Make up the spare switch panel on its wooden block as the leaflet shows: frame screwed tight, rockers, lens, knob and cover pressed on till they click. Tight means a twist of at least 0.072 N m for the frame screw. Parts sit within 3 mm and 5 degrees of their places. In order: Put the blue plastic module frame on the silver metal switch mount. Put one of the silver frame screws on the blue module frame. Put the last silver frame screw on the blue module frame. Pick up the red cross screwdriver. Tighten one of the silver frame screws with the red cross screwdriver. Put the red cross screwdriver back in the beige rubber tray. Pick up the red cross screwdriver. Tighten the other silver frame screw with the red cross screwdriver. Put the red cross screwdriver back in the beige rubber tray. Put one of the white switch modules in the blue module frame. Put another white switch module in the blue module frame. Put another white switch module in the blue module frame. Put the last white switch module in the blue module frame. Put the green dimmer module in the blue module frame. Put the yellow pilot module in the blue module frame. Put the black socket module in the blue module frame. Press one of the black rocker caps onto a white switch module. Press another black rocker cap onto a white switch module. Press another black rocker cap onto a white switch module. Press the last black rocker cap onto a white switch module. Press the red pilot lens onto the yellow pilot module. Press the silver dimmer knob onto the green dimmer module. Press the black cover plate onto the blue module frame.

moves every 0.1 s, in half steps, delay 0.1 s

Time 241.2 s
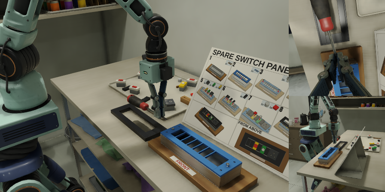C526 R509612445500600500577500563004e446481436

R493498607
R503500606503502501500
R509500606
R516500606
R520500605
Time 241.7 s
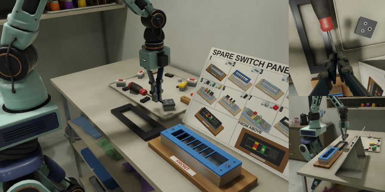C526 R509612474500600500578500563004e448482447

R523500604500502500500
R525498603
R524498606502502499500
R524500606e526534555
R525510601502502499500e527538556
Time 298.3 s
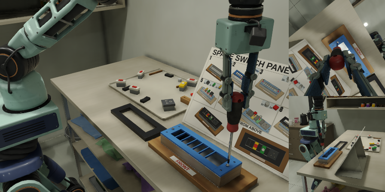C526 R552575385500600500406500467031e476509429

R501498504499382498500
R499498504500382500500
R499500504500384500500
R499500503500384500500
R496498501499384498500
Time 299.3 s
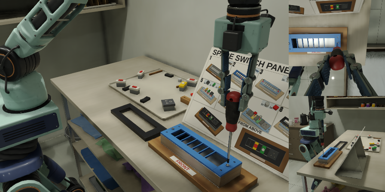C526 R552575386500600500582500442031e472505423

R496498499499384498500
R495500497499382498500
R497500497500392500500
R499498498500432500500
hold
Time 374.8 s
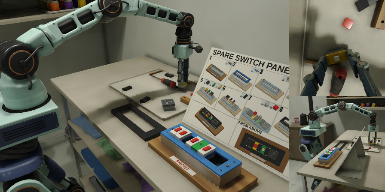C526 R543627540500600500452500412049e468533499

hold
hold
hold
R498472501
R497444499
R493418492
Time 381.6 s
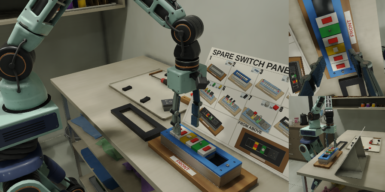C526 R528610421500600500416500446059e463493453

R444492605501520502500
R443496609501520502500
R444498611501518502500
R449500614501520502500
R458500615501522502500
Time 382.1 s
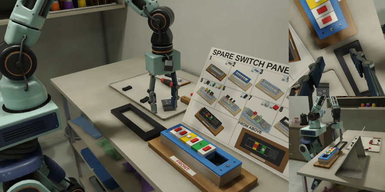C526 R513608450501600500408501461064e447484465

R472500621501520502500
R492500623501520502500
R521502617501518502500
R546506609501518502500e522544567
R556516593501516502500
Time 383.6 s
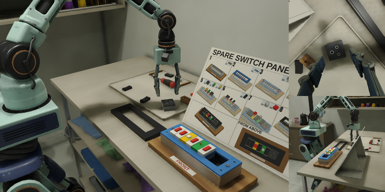C526 R521617495500600500401500487064e448498490

R503536491
R502542493
R501536497
R500526500
R500516500
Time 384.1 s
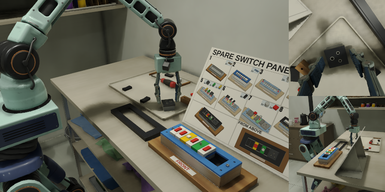C526 R522626494500600500401500487064e452501491

R500508500
hold
hold
R500500500500502500477
hold
R500500500500500500500
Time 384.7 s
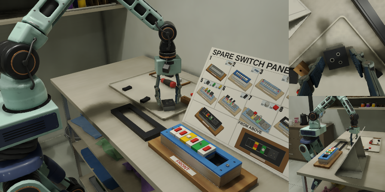C526 R522627494500600500401500488064e453502491

hold
hold
hold
hold
hold
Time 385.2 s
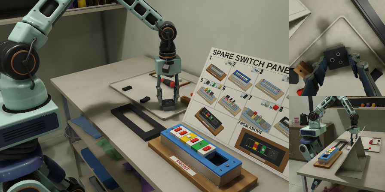C526 R522627494500600500401500488048e453502491

R500474500
R499444498
R497418490
R495410478500498500500
R490414449500494500500
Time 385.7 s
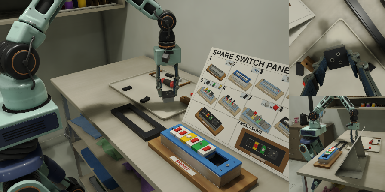C526 R521614493500600500401501488048e449497489

R482430418500490500500
R479460396501486502500
R483484384499486503500
R498498377498486501500
R512500376498486501500
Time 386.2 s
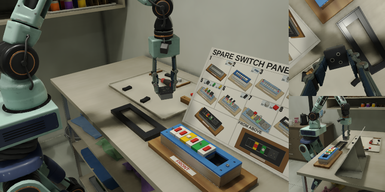C526 R517602468500600501403500477048e442485475

R525500376498484501500
R536500379500482500500
R544500383500482500500
R549500385499484498500
R552500388497484499500
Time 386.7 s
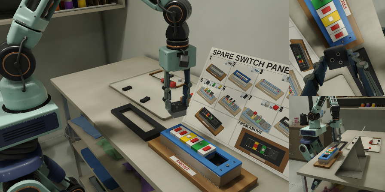C526 R525602435499600501408500462048e453487462

R554500388499486498500
R556502387499484498500
R555504392499484498500
R549508400499484498500
R543514412499488496500
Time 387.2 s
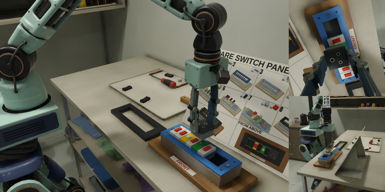C526 R540602405499600501414499448048e469498447

R530524438499492496500
R518532465
R510522484
R503506497
hold
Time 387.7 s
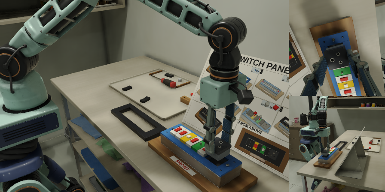C526 R546608393500600500417500444048e476507437

hold
hold
R501504502
R501508502
R501512502
R501510502500502500500
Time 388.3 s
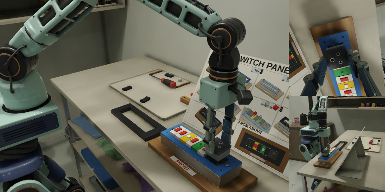C526 R546609393500600500417500444048e476508437

R500510500
R500510500
R500510500
R500510500
R500510500
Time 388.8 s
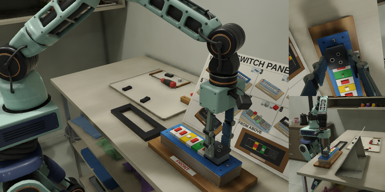C526 R546612393500600500417500445048e477509437

R500510500
R501512502
R501512502
R501510502
R501510502
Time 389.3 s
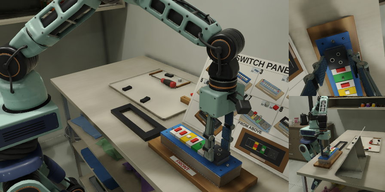C526 R546615393500600500417500445048e478510437

R501510502
R501512502
R501512502
R501510502
hold
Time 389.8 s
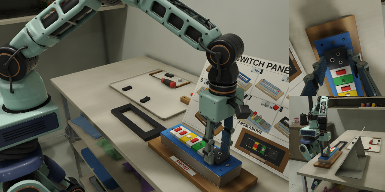C526 R546618393500600500417500445048e479511437

hold
R501502502
R501502502502500499515
R501500502502500499510
hold
hold
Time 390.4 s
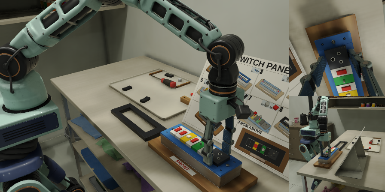C526 R546618393500600500417500444059e479511437

R499496498e502502506
R499480498
R497462505
R487456530498496501500
R474462563498488501500
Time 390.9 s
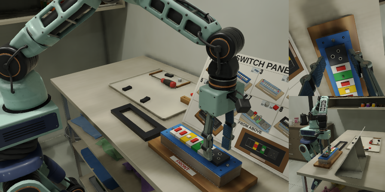C526 R546612394500600500417500444059e478510438

R463474592500476500500
R454486605501466502500
R451496613501462502500
R453498614501464502500
R452500617501466502500
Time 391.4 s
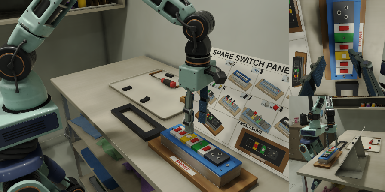C526 R534608420500600500435500424059e466495450

R453500612500470500500
R451500615500468500500
R451498615501468502500
R451500613501468502500
R453500612501468502500
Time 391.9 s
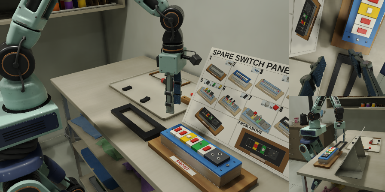C526 R521608451501600500460500408059e452486461

R453500612501468502500
R452500617501468502500
R452500617501468502500
R456498615502468499500
R463500617502468499500
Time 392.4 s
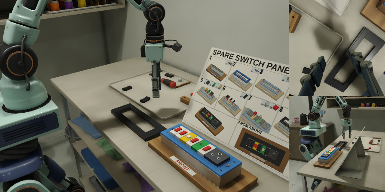C526 R509608482500600500489500401059e442482468

R470500619501466502500e487510544
R483500621500466500500
R494500622501466497500
R504500623503466495500
R514500622504466492500
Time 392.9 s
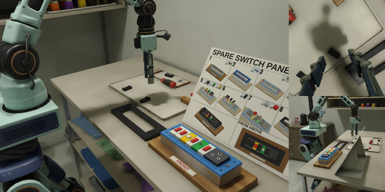C526 R503607515501600500521499402059e439486480

R527500622506466492500
R537500618505466490500
R546500615505466490500
R549500612508468491500
R553500611508468491500
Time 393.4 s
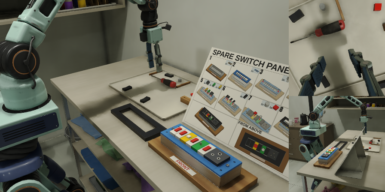C526 R512608547508600504551499414059e445497493

R555502610508466491500
R552510607510464491500
R551520599511464490500
R543534581508474493500
R532548559
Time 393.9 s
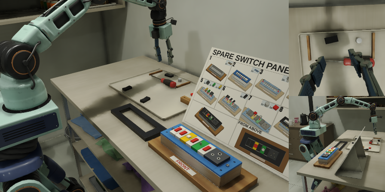C526 R525611576512598514576500435059e456520504

R519554534504498499500
R511552515
R506530504
hold
hold
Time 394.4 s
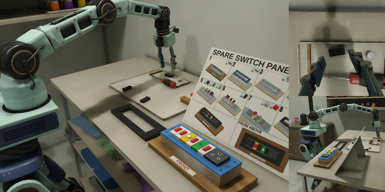C526 R529622583512598515577500437059e461538509

hold
hold
R501518504501508497500
R502534508503514497500
R502542508501512497500
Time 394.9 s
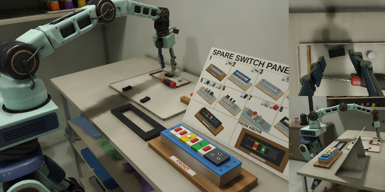C526 R529624583514598516575500434059e461538509

R503538503
R501528502
R500516500
hold
R500502500
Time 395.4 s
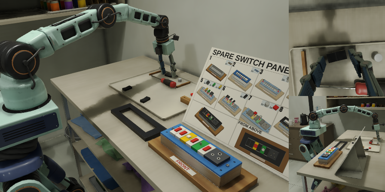C526 R529632584515598515572500431059e460542510

hold
R500500500500500500478
hold
hold
hold
hold
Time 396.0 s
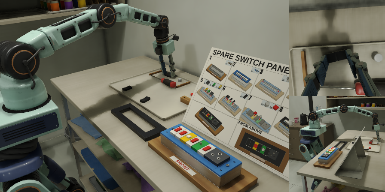C526 R529632584515598516572500431045e460542510

hold
hold
hold
R500474500
R499446498
R496420489
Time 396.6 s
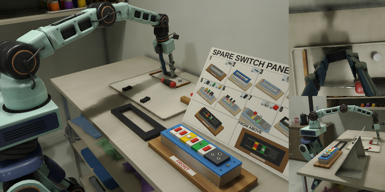C526 R529628584515598516572500431045e460541510

R493414477500502500500
R483418449500512500500
R476432420498524501500
R469458399499534503500
R467480387499538503500
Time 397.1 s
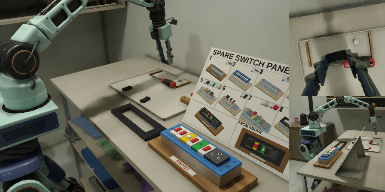C526 R525608571518597515563500423045e454516503

R465494381497538503500
R465498381496538501500
R467502380496536501500
R470504382499536503500e459452465
R475504380499536503500
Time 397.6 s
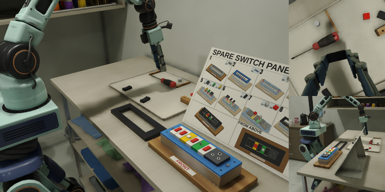C526 R516606538521597508533500405045e441493490

R480502380498536501500
R489500377496538501500
R496500377497538503500
R502502377499536503500
R508502375498536501500
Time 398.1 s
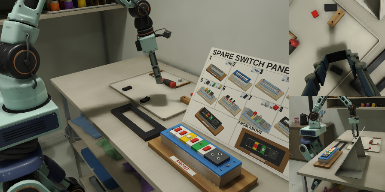C526 R513607505522598500498500400045e434484480

R515500377498536501500
R520500380498538501500
R525502378498536501500
R529502381498536501500
R530502381500536500500
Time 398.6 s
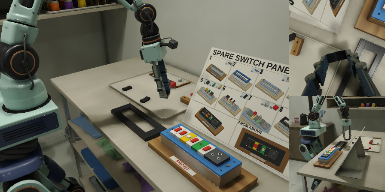C526 R517607472520598493465500406045e436481472

R532500380500536500500
R532500380498536501500
R531500383497536499500
R530500381499536498500
R530500381499538498500
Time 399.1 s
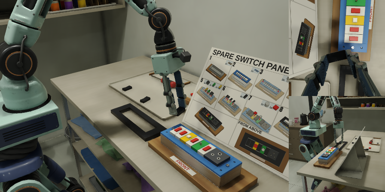C526 R526607440516598486435500424045e446484466

R530502387500538500500
R527506401498534501500
R518514427497522499500
R512518452
R505514477
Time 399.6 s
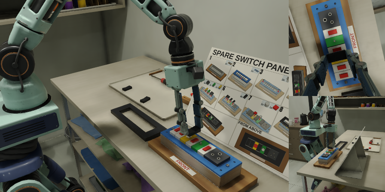C526 R532609414512598482417500445045e458490459

hold
R500500500500500500500
hold
hold
hold
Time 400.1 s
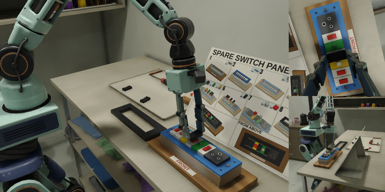C526 R533610412512598482417500444045e460491458

R501504502
R501508502
R503512501
R502512499
R500512500
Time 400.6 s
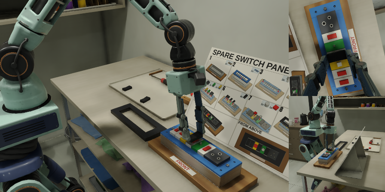C526 R533612412512598482417500444045e461492458

R500510500
R500510500
R500510500
R501512502
R501516502
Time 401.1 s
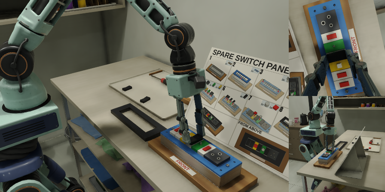C526 R533614412512598482417500444045e462493458

R502502499
R500502500
R500502500
hold
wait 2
R500502500500500500515
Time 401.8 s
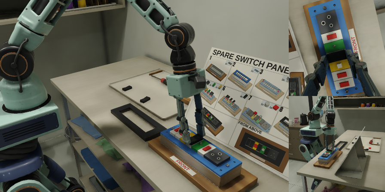C526 R533614412512598482417500444045e462493458

R501502502502500499510
hold
hold
R500496500
R499480498
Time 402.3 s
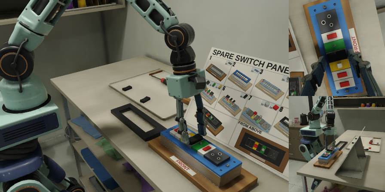C526 R533614412512598482417500444055e462493458

R497462503
R487462530500494500500
R473474566501484502480
R463486592501470504500
R455492607504456505500
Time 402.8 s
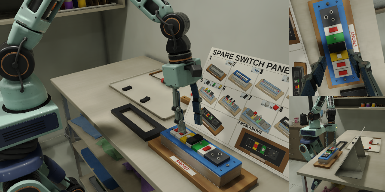C526 R530607419513598484420501440054e455488460

R453498612504454505500
R451500615504456505500
R451500615504458505500
R453498612504460505500
R453500612502460508500
